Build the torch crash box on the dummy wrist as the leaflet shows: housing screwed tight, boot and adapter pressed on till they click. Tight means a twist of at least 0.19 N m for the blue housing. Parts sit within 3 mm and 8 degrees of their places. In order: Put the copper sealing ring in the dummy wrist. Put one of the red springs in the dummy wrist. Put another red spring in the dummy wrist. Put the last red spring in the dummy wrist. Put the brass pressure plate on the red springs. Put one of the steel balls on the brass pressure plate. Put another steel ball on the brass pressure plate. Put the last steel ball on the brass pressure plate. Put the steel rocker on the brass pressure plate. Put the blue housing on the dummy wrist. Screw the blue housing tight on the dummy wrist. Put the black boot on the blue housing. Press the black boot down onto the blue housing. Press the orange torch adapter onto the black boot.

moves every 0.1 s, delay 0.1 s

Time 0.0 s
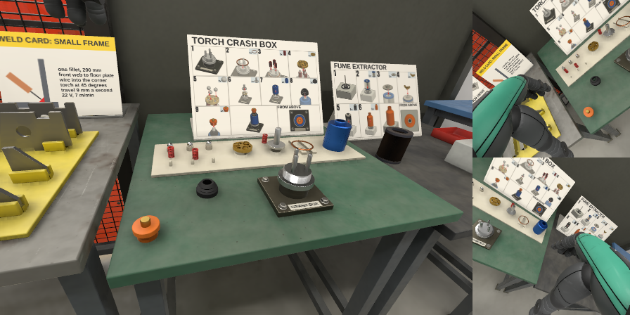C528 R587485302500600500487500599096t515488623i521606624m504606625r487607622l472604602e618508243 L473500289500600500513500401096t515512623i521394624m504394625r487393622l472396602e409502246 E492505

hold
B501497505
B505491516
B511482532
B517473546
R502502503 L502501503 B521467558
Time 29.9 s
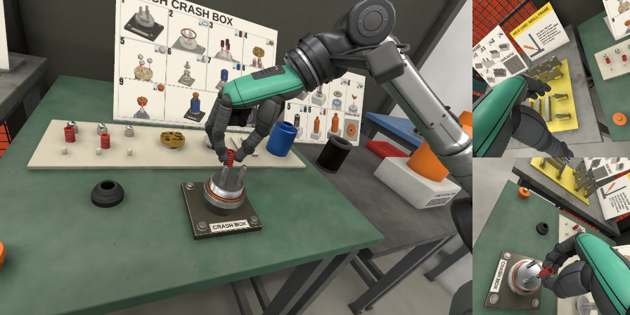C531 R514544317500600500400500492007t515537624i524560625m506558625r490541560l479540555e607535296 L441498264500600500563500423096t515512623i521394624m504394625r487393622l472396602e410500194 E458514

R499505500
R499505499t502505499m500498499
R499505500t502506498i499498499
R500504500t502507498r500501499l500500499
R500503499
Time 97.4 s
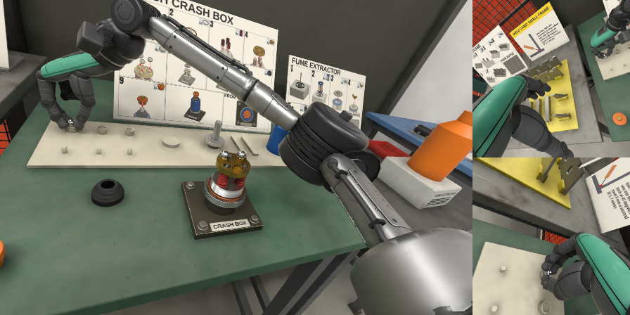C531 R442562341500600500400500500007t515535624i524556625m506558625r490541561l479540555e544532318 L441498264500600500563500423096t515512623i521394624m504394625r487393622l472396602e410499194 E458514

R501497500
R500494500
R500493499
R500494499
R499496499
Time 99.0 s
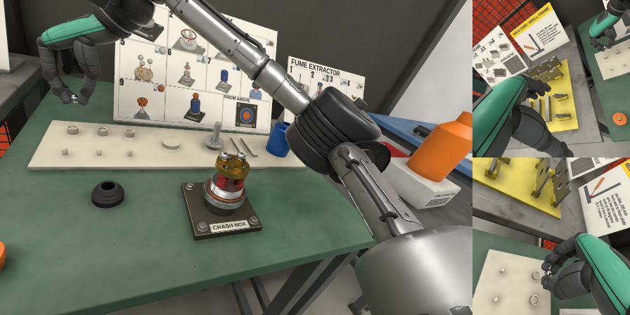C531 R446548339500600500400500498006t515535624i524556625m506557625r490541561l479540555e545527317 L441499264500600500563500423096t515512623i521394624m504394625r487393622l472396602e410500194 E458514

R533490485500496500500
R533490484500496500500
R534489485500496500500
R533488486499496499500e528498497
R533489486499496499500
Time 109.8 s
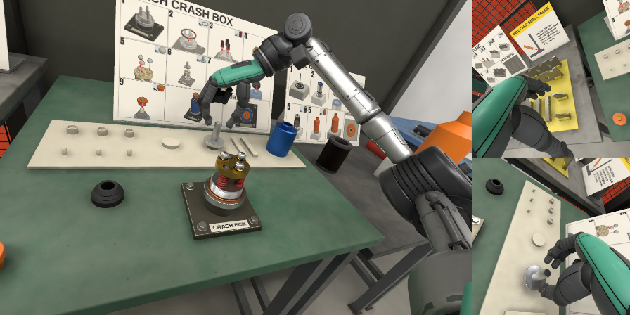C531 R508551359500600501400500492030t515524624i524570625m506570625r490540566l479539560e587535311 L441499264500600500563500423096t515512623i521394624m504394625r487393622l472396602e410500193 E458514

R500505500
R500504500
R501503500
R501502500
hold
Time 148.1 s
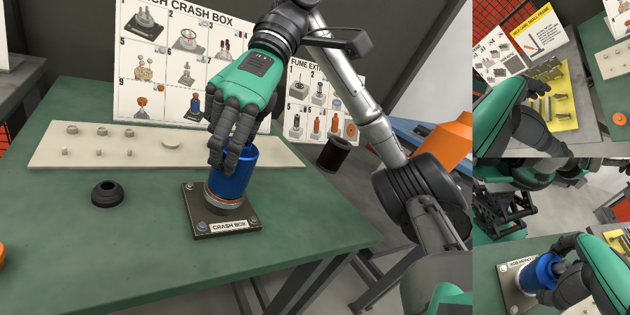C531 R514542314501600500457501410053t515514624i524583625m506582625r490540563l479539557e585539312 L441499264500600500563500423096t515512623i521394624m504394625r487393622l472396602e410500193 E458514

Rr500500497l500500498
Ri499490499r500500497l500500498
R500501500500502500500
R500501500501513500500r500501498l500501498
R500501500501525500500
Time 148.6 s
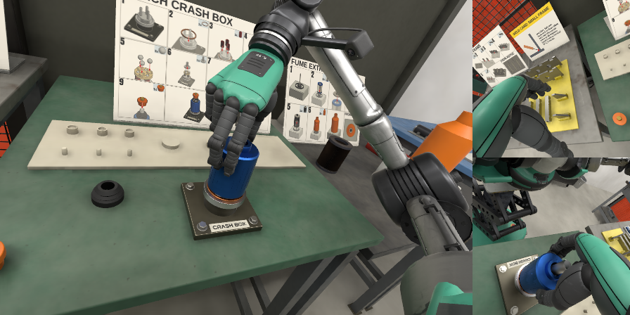C531 R514542314501600500454500411053t515514624i524582625m506581625r490540559l479540553e585539312 L441499264500600500563500423096t515512623i521394624m504394625r487393622l472396602e410500194 E458514

R500500500500532500500
R500500500500533500500r500501499l500501499
R500501500501533500500
R500501500501533500500
R500500500501533501500r499501499l500501499
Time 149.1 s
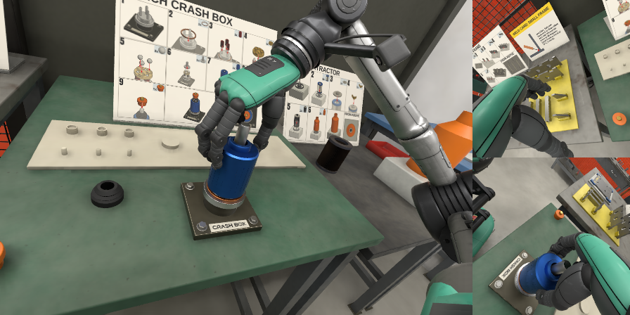C531 R514542314502600500413502450053t515514624i524582625m506581625r490541557l478541552e598537305 L441499264500600500563500423096t515512623i521394624m504394625r487393622l472396602e410500194 E458514

R499500500501532501500
R499501500500532500500
R499501500500532500500
R499501500501532500500
R499500500501533500500
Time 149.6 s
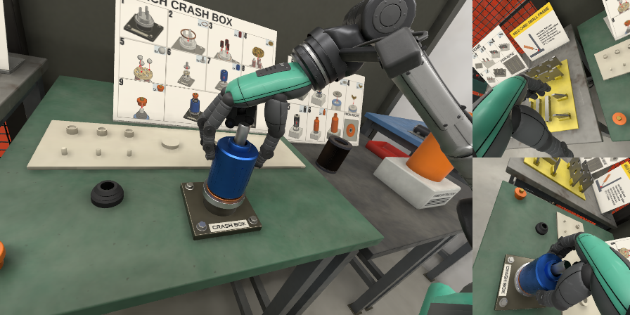C531 R514542314501600500400501502053t515513625i524581625m506580625r490542556l478542551e608534296 L441499264500600500563500423096t515512623i521394624m504394625r487393622l472396602e409500194 E458514

R499500500500533500500
R499501500500532500500
R499501500501532500500t503522496i499492499m500492498r500501499
R498501500501533500500
R498501500500533500500
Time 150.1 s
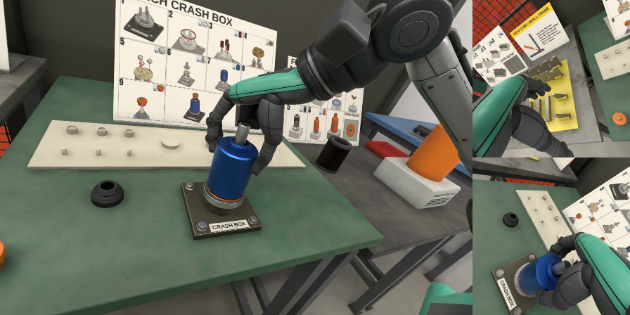C531 R515542314501600500418501558053t514513625i524581625m506580625r490542556l478542551e609534294 L441499264500600500563500423096t515512623i521394624m504394625r487393622l472396602e410500194 E458514

R498501500500532499500
R499501501501532499500
R499501501501531499500t505523497i499493500
R498500500500520500500
hold
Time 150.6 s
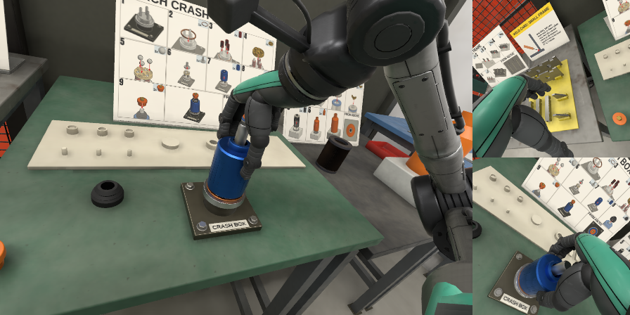C531 R515543314501600500468500595053t513512624i524580625m506579625r490543556l478542551e596536306 L441499264500600500563500423096t515512623i521394624m504394625r487393622l472396602e410500194 E458514

R499501501500501499500
Rt507523496
R499500500500500500500t505517498i499495499m500494499
Rt501506500i500498500m500498500
Rt499499500i500501500m500501500
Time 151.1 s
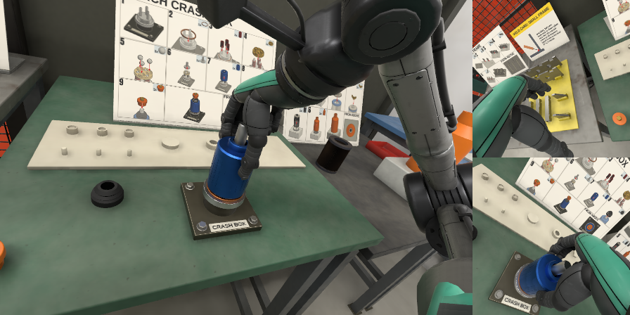C531 R515543314501600500471500596053t514512624i523581625m506580625r490543556l478542551e594536307 L441499264500600500563500423096t515512623i521394624m504394625r487393622l472396602e410500194 E458514

Rt499499500i500501500
Rt500499500i500502500m500502500
Rt500498500i500503500m500502500
Rt501495500i500506500m500506500r500499501l500499501
Rt502491500i500508500m500509500r500499502l500500503
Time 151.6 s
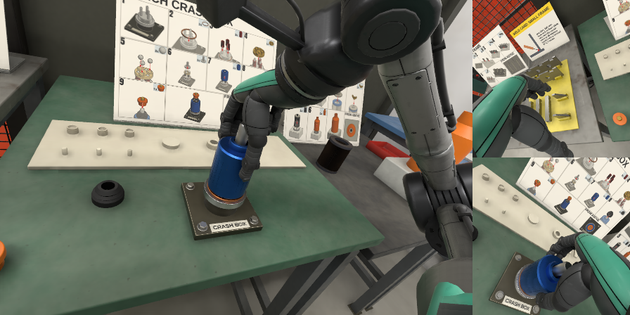C531 R515543314501600500470500596059t513509624i524583625m506582625r490543556l478542551e594536307 L441499264500600500563500423096t515512623i521394624m504394625r487393622l472396602e410500193 E458514

Rt502494500r500500505l500499503
Rr500499504l501498506
R500499500500499500500r500499507l501498504
R500499500500492499500l500500503
R500498500500483499500r500499504l500500502
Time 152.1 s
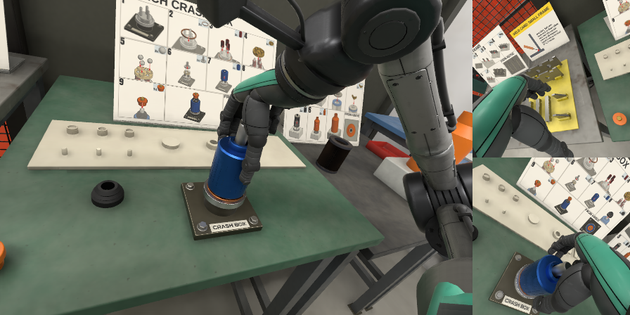C531 R514542314501600500469500595074t515502624i524591625m506591625r490541563l478540557e594536307 L441499264500600500563500423096t515512623i521394624m504394625r487393622l472396602e410500193 E458514

R501499500500468500500r500500502
R501500499499456500500
R501499499499450500500l501500501
R500499500499449501500
R500499501499449501500l500499501
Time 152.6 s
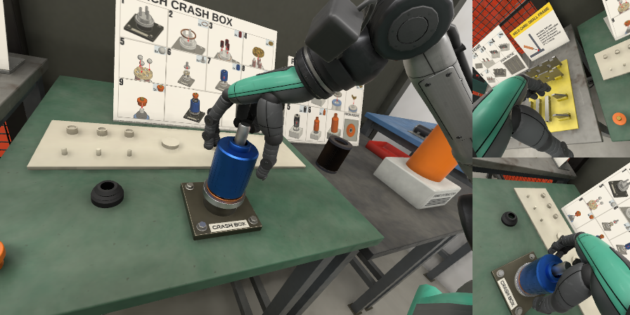C531 R515542314503600500415502552074t515502624i524591625m506591625r490541566l479540559e607534296 L441498264500600500563500423096t515512623i521394624m504394625r487393622l472396602e410500194 E458514

R500499501499449501500
R500500501499449501500
R500501500499449501500
R500501500499449500500e468512528
R500500500499449500500
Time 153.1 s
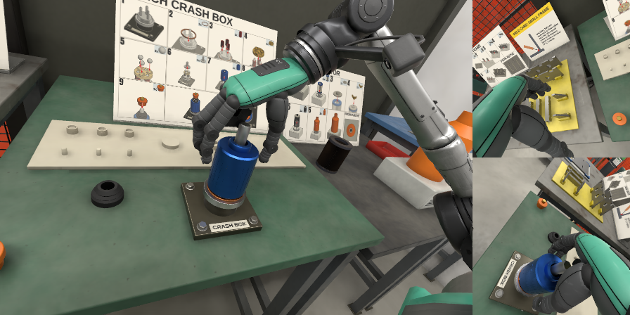C531 R515542314501600501407501462074t515502624i524591625m506591625r490541566l478539560e603537300 L441499264500600500563500423096t515512623i521394624m504394625r487393622l472396602e410500193 E458514

R500500499499449500500
R500502499499452499500e456510525
R500500500500470499500
R500499500501489499500
hold
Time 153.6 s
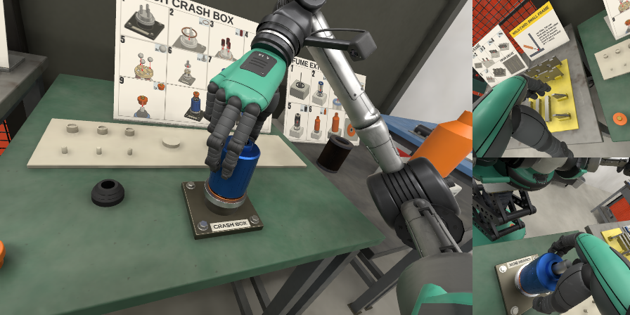C531 R515542314501600500456500410074t515502624i524591625m506591625r490541566l478539560e585541312 L441498264500600500563500423096t515512623i521394624m504394625r487393622l472396602e410499193 E458514

hold
hold
hold
Rt500506500i500495500m500495500
hold
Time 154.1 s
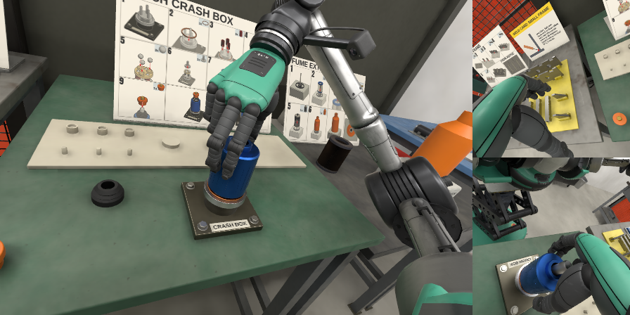C531 R515542314501600500457501410074t515502624i524591625m506591625r490541566l478539560e584541313 L441498264500600500563500423096t515512623i521394624m504394625r487393622l472396602e410499193 E458514

Ri500495500m500495500
Rt500505500i500495500m500495500
Rt500505500i500495500m500495500
R500500500t500505500i500495500m500495500
Rt500504500i500501500m501500500
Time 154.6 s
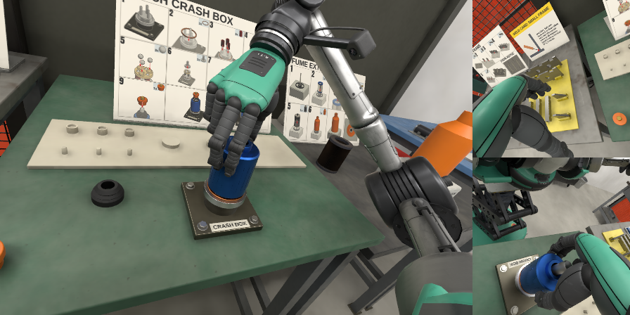C531 R515542314501600500457501410057t515511624i524583625m506583625r490541566l478539560e584541313 L441498264500600500563500423096t515512623i521394624m504394625r487393622l472396602e410499193 E458514

Rt500504500i500501500
Rt500503500i500498500m500498500
R500501500t500507500i500495500m500494499r500500498l501501498
Rt501512499i499492500m500491499r500500497
Rl501501497
Rt501513499i499493500r500500497
R501501500r500500497l501500498
Ri499493499l500500498
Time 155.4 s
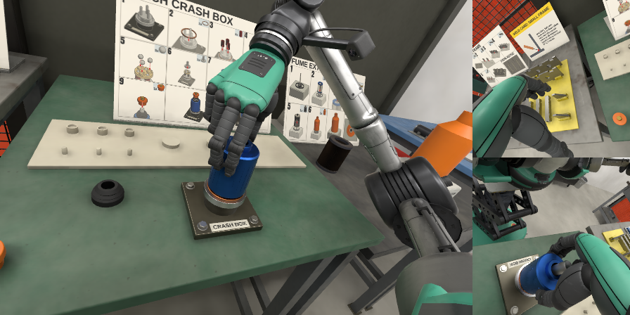C531 R515542314501600500457501410054t515513624i524582626m506581625r490541563l479540557e584541313 L441498264500600500563500423096t515512623i521394624m504394625r487393622l472396602e410499194 E458514

Rr500500497l500500498
R500501500500507500500
R500501500500519500500r500501497l500501498
R501501500500529500500
R501501500500532500500
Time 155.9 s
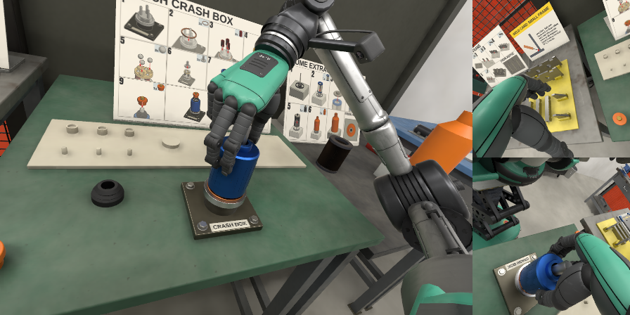C531 R515542314501600500441501419053t515513625i524582625m506581625r490541558l479540553e587541311 L441498264500600500563500423096t515512623i521394624m504394625r487393622l472396602e410499194 E458514

R500500500500533500500r500501498l500501498
R500500500500533500500
R500501500501533500500
R500501500501532501500
R500500500501532501500
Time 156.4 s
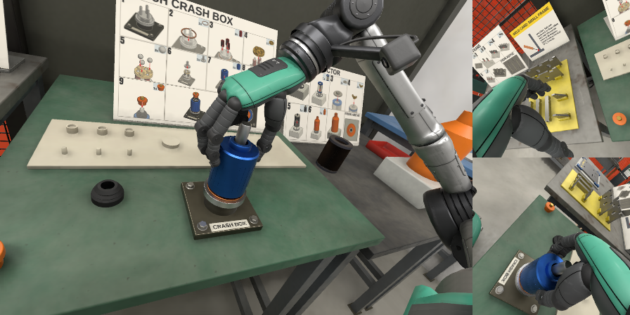C531 R515542314502600500406502466054t515513625i524581625m506581625r490542556l478542551e601537302 L441498264500600500563500423096t515512623i521394624m504394625r487393622l472396602e410499194 E458514

R500500500500532500500
R500501500500532500500
R500501500501532500500
R500500500501532500500
R500500500500532500500
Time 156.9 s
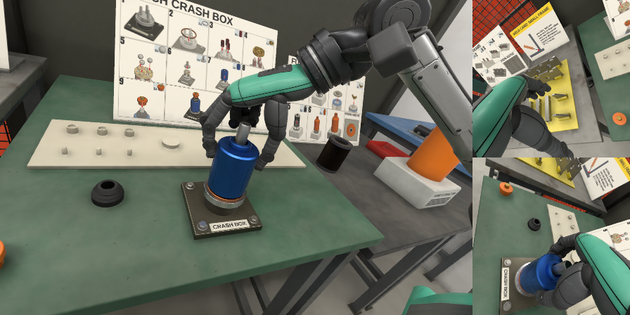C531 R515542314502600500403502525054t515512625i524581625m506581625r490542556l478542551e610533293 L441498264500600500563500423096t515512623i521394624m504394625r487393622l472396602e410499194 E458514

R500501500500533500500
R500501500501533500500
R499501500501532500500
R499501500500532500500
R499501501500532500500
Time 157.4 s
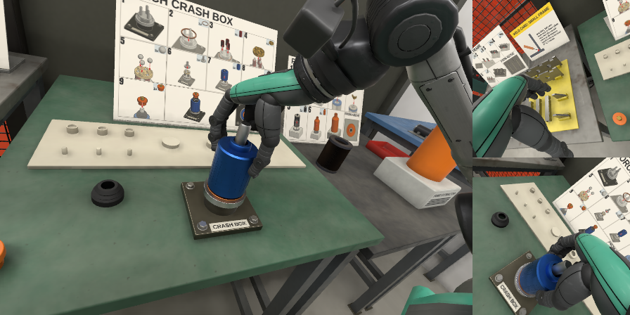C531 R515543314501600500434501575053t514512625i524581625m506580625r490542556l478542551e607534297 L441498264500600500563500423096t515512623i521394624m504394625r487393622l472396602e410499194 E458514

R499501501501532500500
R500500500501525499500t503514498i500495500m499494499r499501499
R500500500500513499500
hold
hold
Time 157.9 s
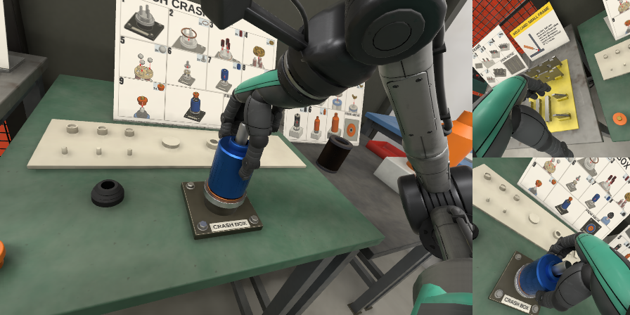C531 R515542314501600500469500595053t515512624i524580625m505580625r490543556l478542551e593538308 L441498264500600500563500423096t515512623i521394624m504394625r487393622l472396602e410499194 E458514

R500500500500500500500t502511499i499497500m500496499
Rt500503500i500499500m500499500
Rt500499500i500501500m500501500
Rt500499500m500501500
Rt500498500i500502500m500502500
Rt500498500i500503500m500503500
Rt500495500i500506500m500506500r500499501l500499501
Rt500492500i500508500m500509500r500499502l500500503
